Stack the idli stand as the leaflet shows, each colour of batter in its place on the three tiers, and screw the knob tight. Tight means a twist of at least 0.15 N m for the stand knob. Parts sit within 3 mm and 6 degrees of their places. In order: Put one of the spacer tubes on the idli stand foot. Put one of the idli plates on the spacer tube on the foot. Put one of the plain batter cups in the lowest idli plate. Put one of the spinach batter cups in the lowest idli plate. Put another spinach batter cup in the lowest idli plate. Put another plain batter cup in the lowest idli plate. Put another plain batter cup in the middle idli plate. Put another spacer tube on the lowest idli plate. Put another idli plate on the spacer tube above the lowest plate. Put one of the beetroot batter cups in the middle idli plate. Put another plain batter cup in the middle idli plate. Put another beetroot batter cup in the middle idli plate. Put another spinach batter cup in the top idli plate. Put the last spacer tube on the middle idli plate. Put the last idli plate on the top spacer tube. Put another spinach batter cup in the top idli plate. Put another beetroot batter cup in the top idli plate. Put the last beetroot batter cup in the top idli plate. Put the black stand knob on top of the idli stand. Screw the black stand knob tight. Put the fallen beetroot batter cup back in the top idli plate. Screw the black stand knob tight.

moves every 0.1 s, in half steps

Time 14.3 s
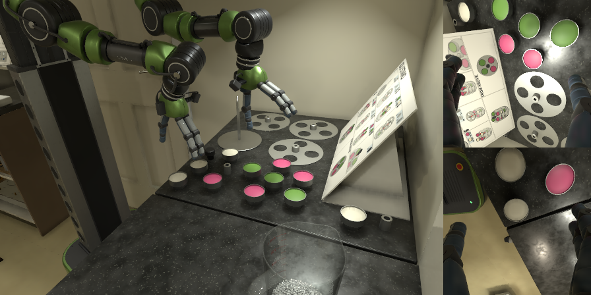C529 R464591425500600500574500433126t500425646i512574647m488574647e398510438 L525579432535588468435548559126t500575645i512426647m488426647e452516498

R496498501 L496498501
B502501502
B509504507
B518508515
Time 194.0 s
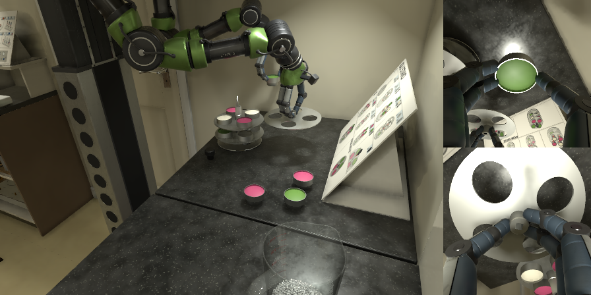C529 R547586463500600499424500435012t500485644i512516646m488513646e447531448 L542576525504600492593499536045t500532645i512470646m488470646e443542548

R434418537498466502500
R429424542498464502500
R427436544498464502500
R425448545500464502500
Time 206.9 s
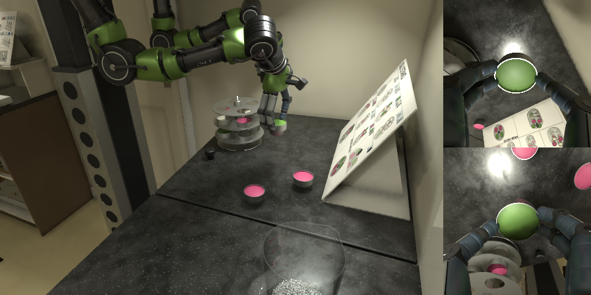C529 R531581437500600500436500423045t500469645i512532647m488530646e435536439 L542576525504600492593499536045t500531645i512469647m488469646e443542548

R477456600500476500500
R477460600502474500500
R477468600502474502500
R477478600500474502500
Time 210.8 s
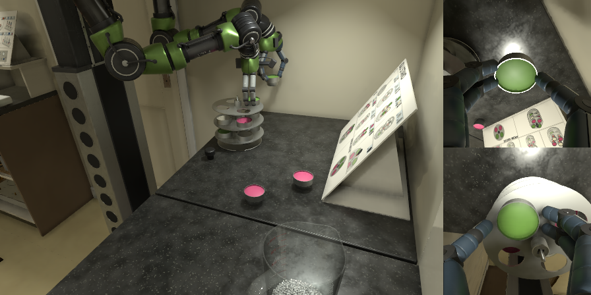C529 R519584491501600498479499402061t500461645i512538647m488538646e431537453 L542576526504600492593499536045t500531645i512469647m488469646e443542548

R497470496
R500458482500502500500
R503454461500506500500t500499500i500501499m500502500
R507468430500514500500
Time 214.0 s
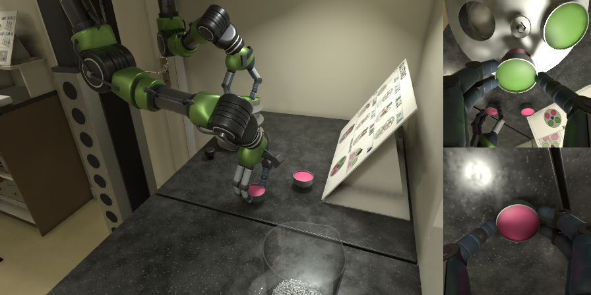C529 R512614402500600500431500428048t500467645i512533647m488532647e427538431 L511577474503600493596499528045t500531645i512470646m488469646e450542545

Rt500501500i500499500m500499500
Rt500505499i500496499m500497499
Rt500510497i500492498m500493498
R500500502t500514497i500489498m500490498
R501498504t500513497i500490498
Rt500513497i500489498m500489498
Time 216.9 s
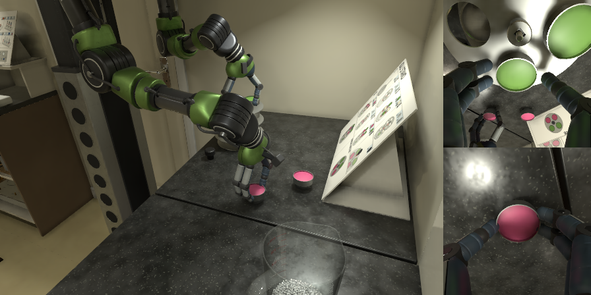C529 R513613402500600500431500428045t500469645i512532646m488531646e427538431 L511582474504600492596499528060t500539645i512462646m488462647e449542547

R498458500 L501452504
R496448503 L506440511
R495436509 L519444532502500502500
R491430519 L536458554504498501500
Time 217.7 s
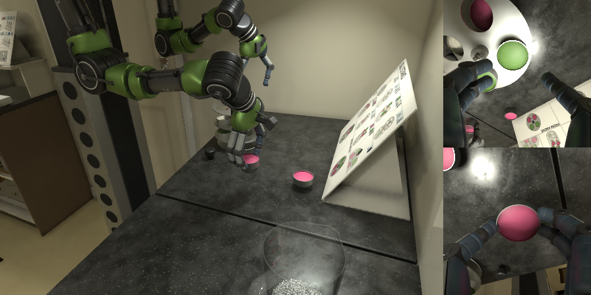C529 R509594411500600500433500426045t500469645i512532646m488531646e421540436 L523572492501600496595500530060t500539645i512462646m488462647e448542547

R470446589502492500500 L546508615
R468448591502492500500 L534512616506496499500
R464448592502492500500 L524514616
R462450590500494500500 L520514612504498499500
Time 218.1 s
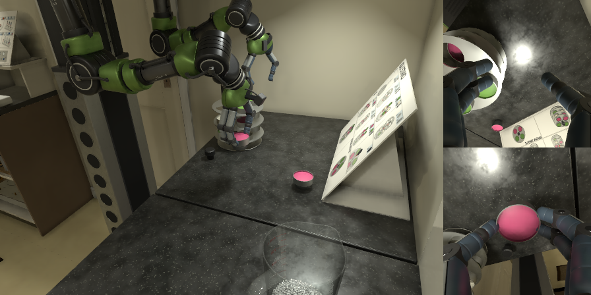C529 R504585426501600500436500423045t500469645i512532646m488531646e413542442 L529574511500600498595500532060t500539645i512462646m488462647e443542550

R466450589500494500500 L516512603504498499500
R468452591500494502500 L512510589
R470454593502492502500 L510510569504498499500
R469456597502492502500 L507508550
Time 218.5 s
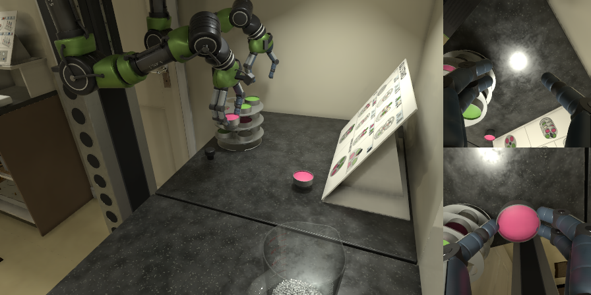C529 R499577441500600500439500421045t500469645i512532646m488531646e407542445 L532576525500600499595500533060t500539645i512462646m488462647e438542550

R469464599502492500500 L502506530
R472472601
R472480603502494500500
R474484603500494500500
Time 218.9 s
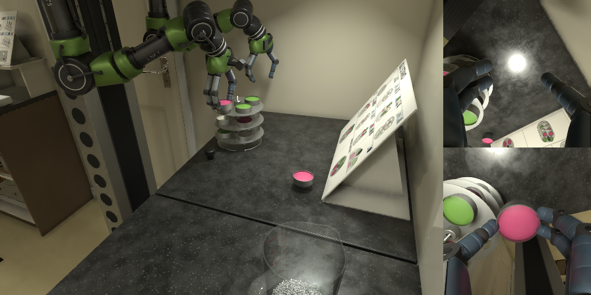C529 R495573458500600500442500419045t500469645i512532646m488531646e402542446 L532576528500600500594500533060t500539645i512462646m488462647e436541550

R474486603500494500500
R478486602502494500500
R484486605502494500500
R492488606502494500500
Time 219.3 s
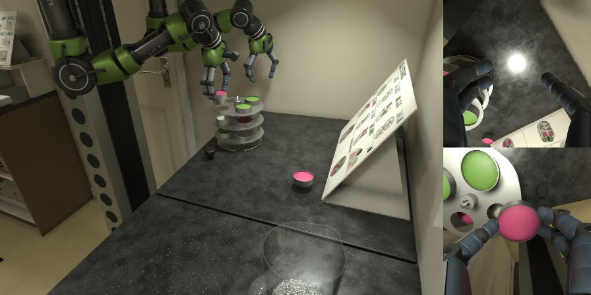C529 R492571475500600500445500417045t500469645i512532646m488531646e401542446 L532577528500600500594500533060t500539645i512462646m488462647e437541550

R508494604500494500500
R524500598
R538506588
R545510577500498498500
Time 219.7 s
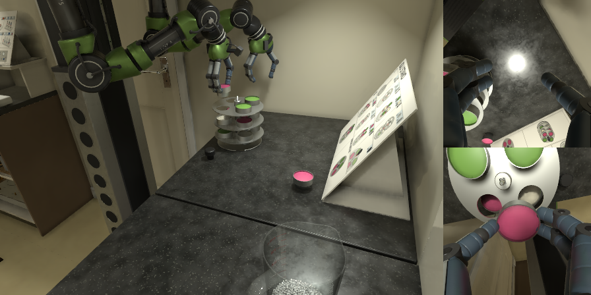C529 R496571491500600499446499416045t500469645i512532646m488531646e408542448 L532577528500600500594500533060t500539645i512462646m488462647e437541550

R543516565
R537520551500498498500 L498498500
R525524535
R515526518
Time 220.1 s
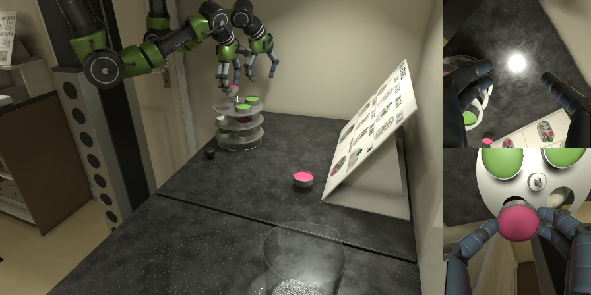C529 R503575499500600498447499415045t500469645i512532646m488531646e416541452 L532577528500600500594500533060t500539645i512462646m488462647e437541550

R505520507
hold
hold
hold
hold
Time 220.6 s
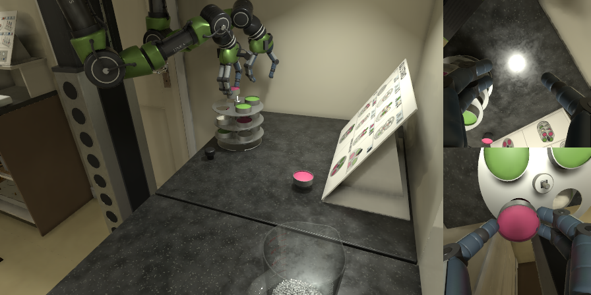C529 R503577499500600499447499415045t500469645i512532646m488531646e416541452 L532576528500600500594500533060t500539645i512462646m488462647e437541550

hold
R496498499
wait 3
R495508497
R495516495
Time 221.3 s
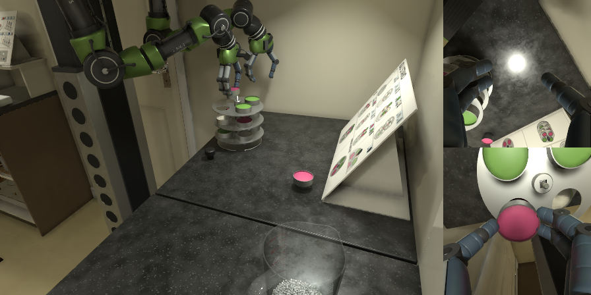C529 R503578499500600499447499415045t500469645i512532646m488531646e416541452 L532576528500600500594500533060t500539645i512462646m488462647e437541550

R495520495
R495520497
R496518499
R496518501
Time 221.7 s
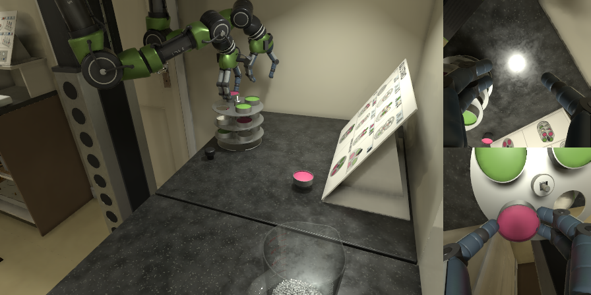C529 R502581499500600499447499415045t500469645i512532646m488531646e415541451 L532576528500600500594500533060t500539645i512462646m488462647e437541550

R496516501500500500500
R496516501
R496512501
R496510499t500509498i500492498m500492498
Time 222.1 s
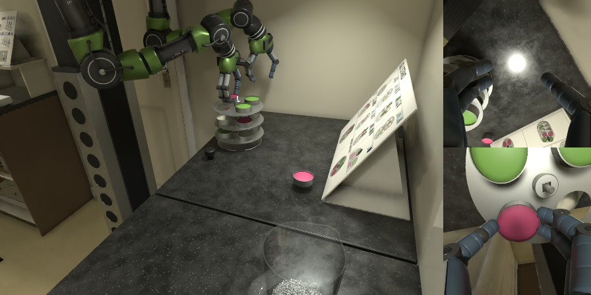C529 R502584499500600499447499415045t500469645i512532646m488531646e414541451 L532576528500600500594500533060t500539645i512462646m488462647e437541550

Rt500503500i500497500m500497500
R498502498500500500500t500499500i500501500m500501500
R498502500t500498500i500502500m500502500
Rt500497500i500504500m500504500
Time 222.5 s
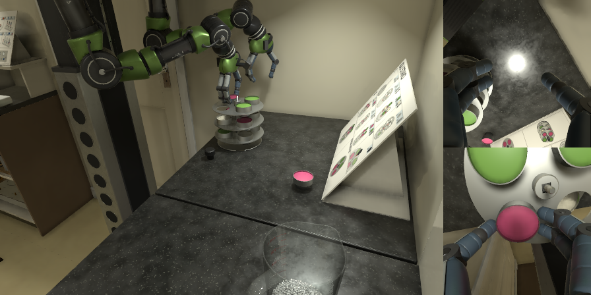C529 R502585499500600499447499415049t500466645i512533646m488532646e414541451 L532576528500600500594500533060t500539645i512462646m488462647e437541550

Rt500497500i500505500m500505500
Rt500494500i500505500m500506500
hold
hold
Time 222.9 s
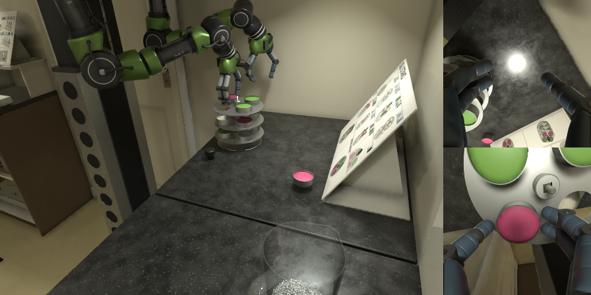C529 R502585499500600499447499415060t500461645i512538646m488538646e414542451 L532576528500600500594500533060t500539645i512462646m488462647e437541550

hold
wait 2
R496484499
R496470499
R499450496
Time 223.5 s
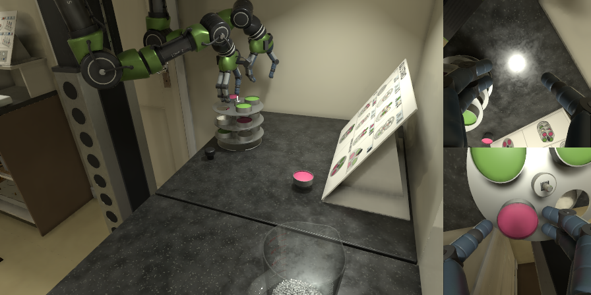C529 R502582499500600499447499415061t500460645i512538646m488538646e414541451 L532576528500600500594500533060t500539645i512462646m488462647e437541550

R505440489500502500500t500499500i500501500m500501500
R521444463500506500500
R535460433500510500500t500498500i500502500m500502500
R547476405500514500500
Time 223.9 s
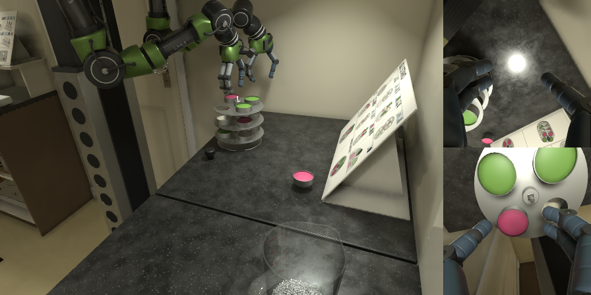C529 R506574492500600499444499417063t500459645i512539646m488539646e417541451 L532577528500600500594500533060t500539645i512462646m488462647e437541550

R551484388502518500500t500498500i500502500m500502500
R555490383502520500500
R557498383502520500500
R557512385500518500500i500501500
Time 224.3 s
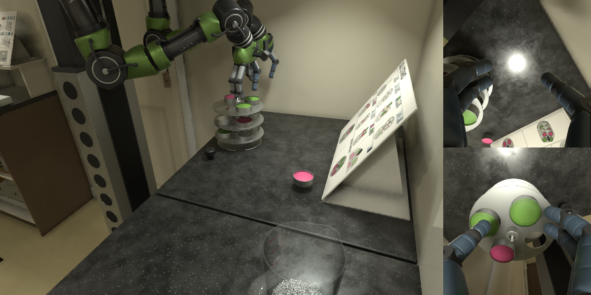C529 R516573473500600501436500424066t500458645i512541646m488541646e421540449 L532576528500600500594500533060t500539645i512462646m488462647e437541550

R557526387500518500500
R555540389498518498500
R556550391498518498500
R554556392498518498500
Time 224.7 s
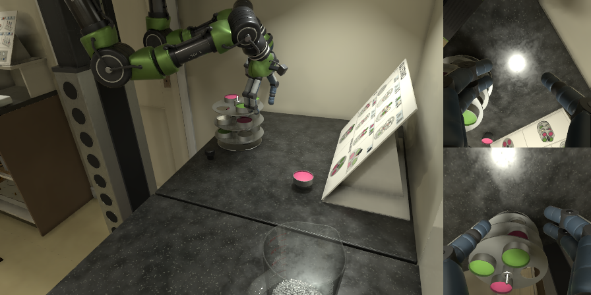C529 R525580455500600500428500430066t500458645i512541646m488541646e427539446 L532576528500600500594500533060t500539645i512462646m488462647e436541550

R550560392500518500500
R550560394500518498500
R550558394500518498500
R550556394498518498500
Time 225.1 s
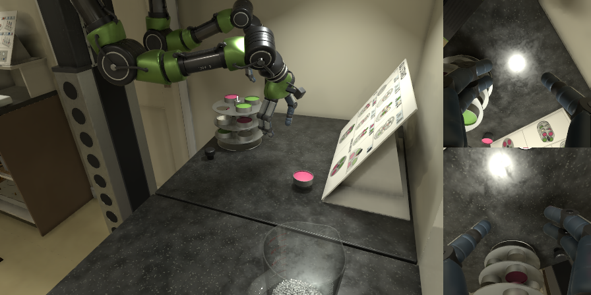C529 R534590437500600501421500438066t500458645i512541646m488541646e434537441 L532576528500600500594500533060t500539645i512462646m488462647e436541550

R550554394498518498500
R548554396498518498500
R547554401500518498500
R539558418500514498500
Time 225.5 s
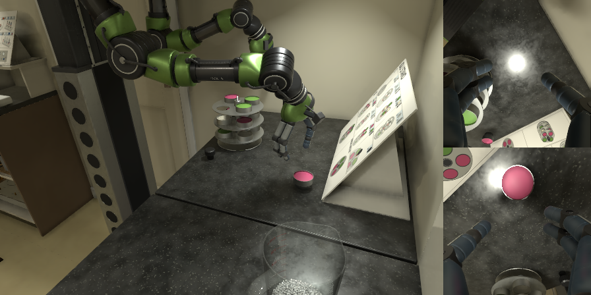C529 R543599420500600501416500447066t500458645i512541646m488541646e444532435 L532576528500600500594500533060t500539645i512462646m488462647e436541550

R528560440500510498500
R517560465498506500500
R510554483
R503546494
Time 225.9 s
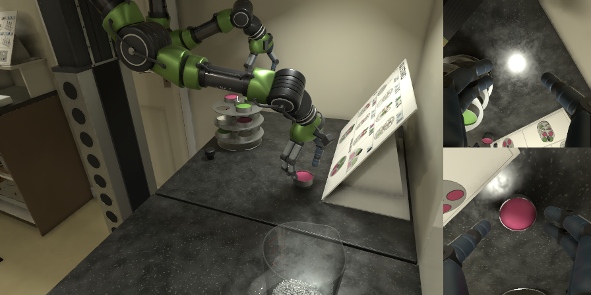C529 R546609414499600500414500450066t500458645i512541646m488541646e452526430 L532576528500600500594500533060t500539645i512462646m488462647e436541550

R498538498
R496524501
R496512501500500498500
R498502500
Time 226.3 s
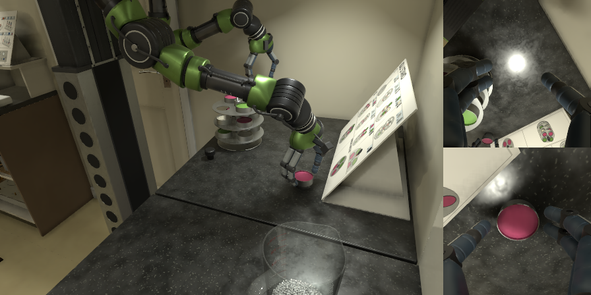C529 R546613414500600500414500450066t500458645i512541646m488541646e454525429 L532576528500600500594500533060t500539645i512462646m488462647e436541550

Rt500504500i500496500m500496500
Rt500505500i500495500m500495500
Rt500505500i500495500m500495500
Rt500505500i500495500m500495500
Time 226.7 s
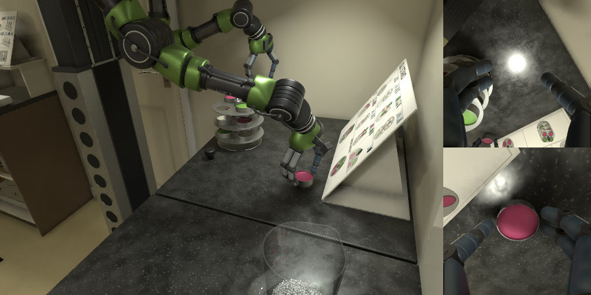C529 R546613414500600500414500450057t500462645i512537646m488536646e454525429 L532576528500600500594500533060t500539645i512462646m488462647e436541550

Rt500505500i500495500m500495500
Rt500505500i500495500m500495500
Rt500505500i500495500m500495500
Rt500505500i500495500m500495500
Rt500501500i500499500m500499500
Rt500505499i500496499m500497499
Rt500510498i500493499m500493499
Rt500514497i500490498m500490498
Rt500513497
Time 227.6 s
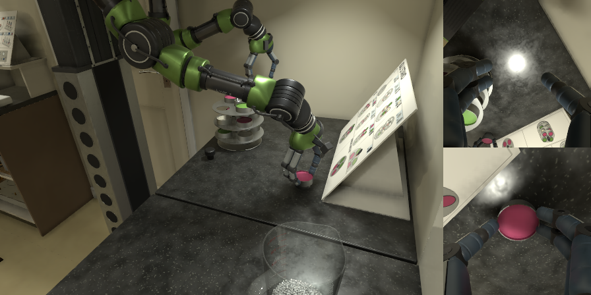C529 R546613414500600500414500450045t500469645i512531646m488531646e454525429 L532576528500600500594500533060t500539645i512462646m488462647e436541550

Rt500513497i500489498m500489498
hold
R498492500
R498480500
R498464500
R496450501
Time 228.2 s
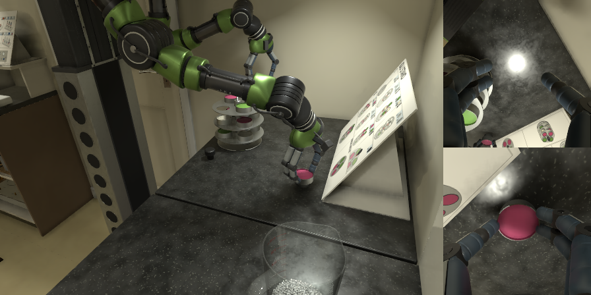C529 R546611414500600500414500450045t500469645i512531646m488531646e453526430 L532576528500600500594500533060t500539645i512462646m488462647e436541550

R492440503
R487436508500496500500
R476434519500490500500
R460438534500484500500
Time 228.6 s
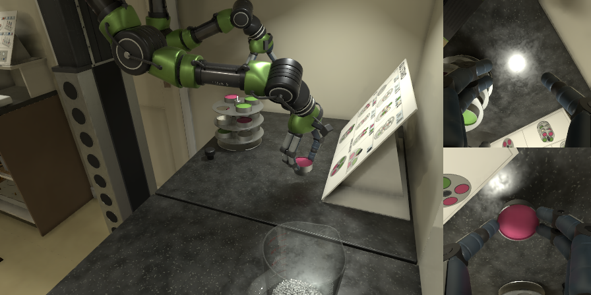C529 R545601415500600500415500448045t500469645i512531646m488531646e448529431 L532576528500600500594500533060t500539645i512462646m488462647e436541550

R444442546500476500500
R429446554500472500500
R419450560500468502500
R414454564500468502500
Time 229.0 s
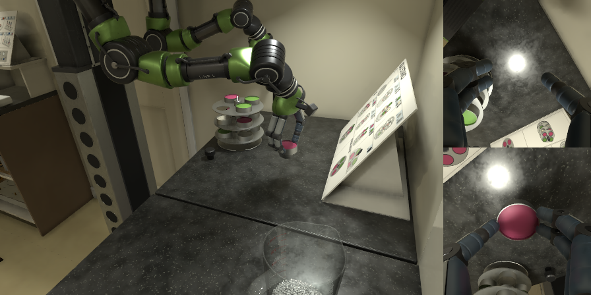C529 R535592423501600500423501436045t500469645i512531646m488531646e437535436 L532576528500600500594500533060t500539645i512462646m488462647e436541550

R416454564500466502500
R418456562500466502500
R419456560500466502500
R417456558500468502500
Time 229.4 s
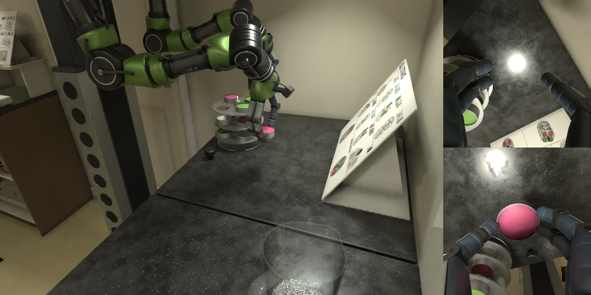C529 R521585434501600499437500423045t500469645i512531646m488531646e426539440 L532576528500600500594500533060t500539645i512462646m488462647e436541550

R417456560502468502500
R418456566502466500500
R421458569502466500500
R425460573500466502500
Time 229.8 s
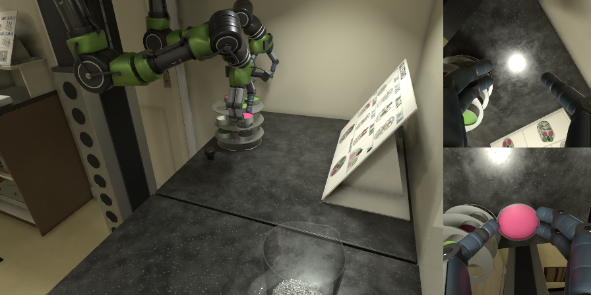C529 R508578444501600500452500412045t500469645i512531646m488531646e416541443 L532576528500600500594500533060t500539645i512462646m488462647e436541550

R434466578500464502500
R445476584500464502500
R458486593500464500500
R469494599500464500500
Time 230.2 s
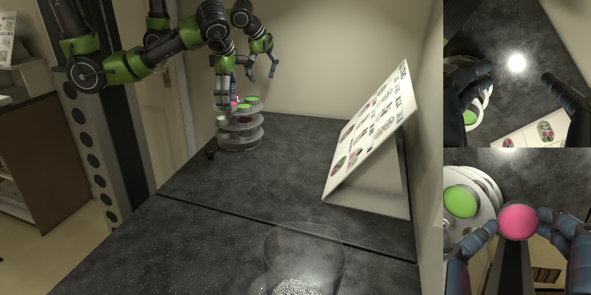C529 R499573457501600499471500404045t500469645i512531646m488531646e410542445 L532576528500600500594500533060t500539645i512462646m488462647e437541550

R477496600500464500500
R483496597502466500500
R484498589502468500500
R487506579502472500500
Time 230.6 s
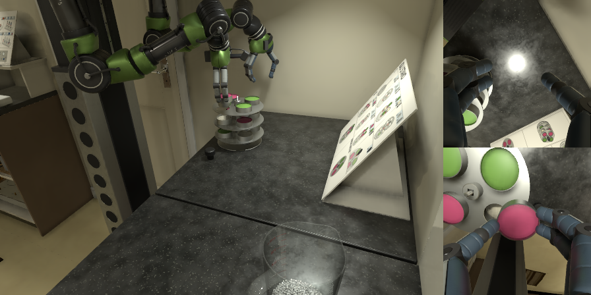C529 R496573473501600499490499400045t500469645i512531646m488531646e411542447 L532576528500600500594500533060t500539645i512462646m488462647e437541550

R488514560500478502500
R491520538
R493520519502494500500
hold
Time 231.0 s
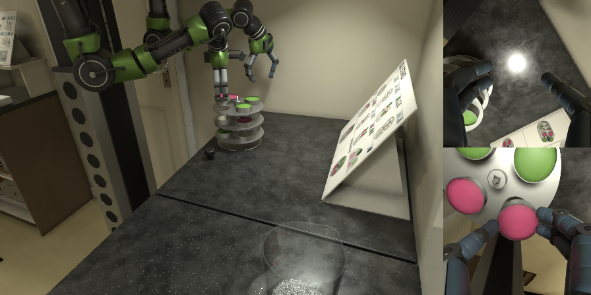C529 R494576481500600499500499400045t500469645i512531646m488531646e412542448 L532576528500600500594500533060t500539645i512462646m488462647e437541550

R496506503
hold
hold
hold
R498508502498500500500
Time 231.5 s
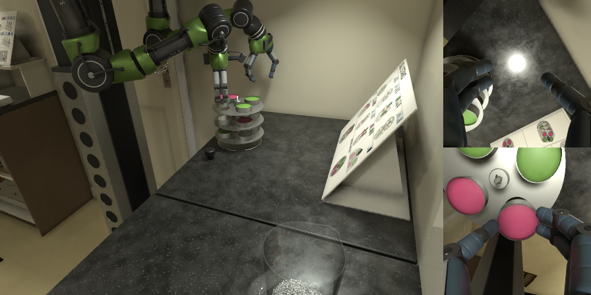C529 R494577482501600500500500400045t500469645i512531646m488531646e412542448 L532576528500600500594500533060t500539645i512462646m488462647e437541550

R498516502
R498520502
R498520502498500500500
R498520500
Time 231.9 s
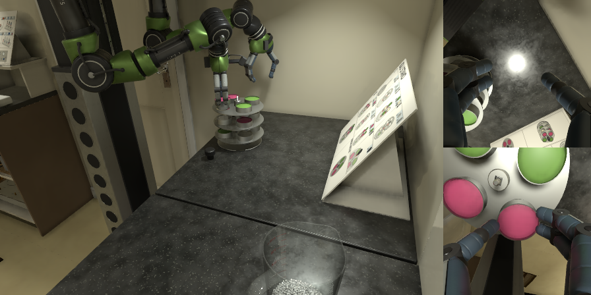C529 R494579482500600499500499400045t500469645i512531646m488531646e411542448 L532576528500600500594500533060t500539645i512462646m488462647e437541550

R498520500
R498518500
R498516500t500510498i500492499m500492499
R498510500t500503500i500497500m500497500
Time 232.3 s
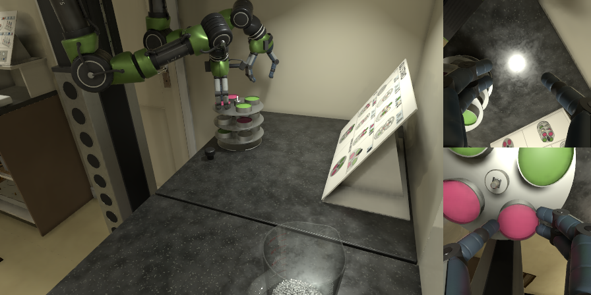C529 R494583482500600499500499400045t500469645i512531647m488531646e411542448 L532576528500600500594500533060t500539645i512462646m488462647e437541550

Rt500499500i500501500m500501500
Rt500498500i500502500m500502500
Rt500497500i500503500m500503500
Rt500496500i500504500m500504500
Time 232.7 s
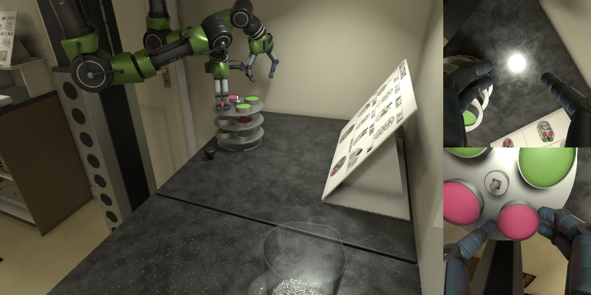C529 R494583482500600499500499400049t500467645i512534647m488533647e411542448 L532576528500600500594500533060t500539645i512462646m488462647e437541550

Rt500493500i500505500m500506500
Rt500495500m500504500
Rm500503500
hold
hold
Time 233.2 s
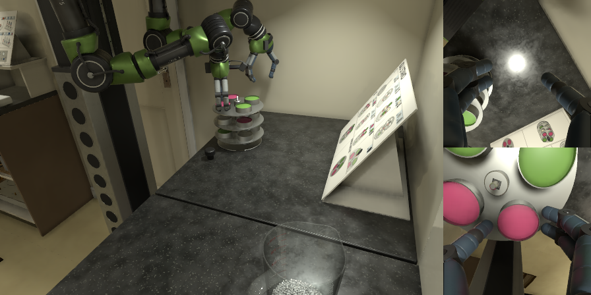C529 R494583482500600499500499400060t500461645i512538647m488538647e411542448 L532576528500600500594500533060t500539645i512462646m488462647e437541550

hold
R498486500
R498470498
R492456487
R484454472
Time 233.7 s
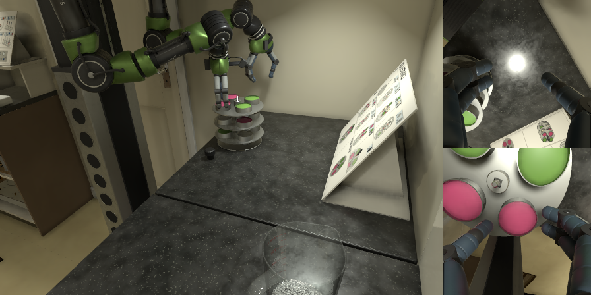C529 R494580482500600499500499400060t500461645i512538647m488538647e411542448 L532576528500600500594500533060t500539645i512462646m488462647e437541550

R469468452502502500500t500504500i500497500m500497500
R456486433t500503500
R449502420502504502500t500503500
R446512413t500507499i500494499m500494499
